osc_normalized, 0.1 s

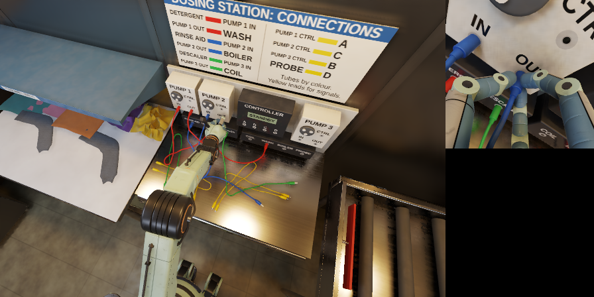R 749 114 1085, 93 14 -35, 19 -97 12, 8, tips 0 -13 145, 8 5 143, -11 7 144. Base. Camera 199 -141 1909, 44 20 -88, 38 -93 -2

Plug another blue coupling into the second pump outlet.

[-0.010, 0.000, -0.003, 0.000, 0.000, 0.000, 0.62, 0.000, 0.000, 0.000, 0.000, 0.000, 0.000, 0.000, 0.000, 0.000, 0.000, 0.000, 0.000]
